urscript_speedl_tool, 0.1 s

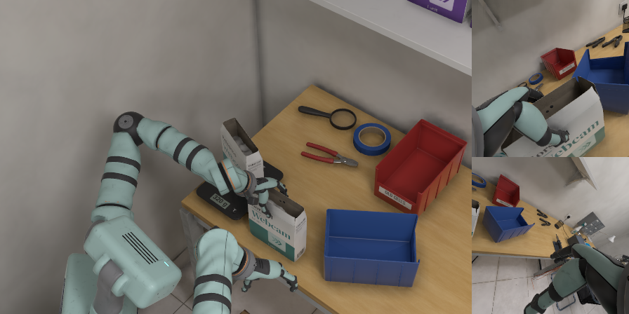R -24 1343 775, 0 100 0, 100 0 6, 81, tips 13 -10 103, 18 89 104, 3 89 105. L -2 1514 1107, 25 94 -24, -68 -1 -73, 48, tips 13 -10 105, 17 -71 105, 3 -71 105. Camera 1674, -5 76 65, 100 7 0

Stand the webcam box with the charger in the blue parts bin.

speedl(in_tool([0.000, 0.000, 0.000, 0.00, 0.00, 0.00]), a=5) # right
rq_move(0) # right
set_thumb([0.000, 0.000, 0.000]) # right
set_index([0.000, 0.000, 0.000]) # right
set_middle([0.000, 0.000, 0.000]) # right
speedl(in_tool([0.000, 0.000, 0.000, 0.00, 0.00, 0.00]), a=5) # left
rq_move(149) # left
set_thumb([0.000, 0.000, 0.000]) # left
set_index([0.000, 0.000, 0.000]) # left
set_middle([0.000, 0.000, 0.000]) # left
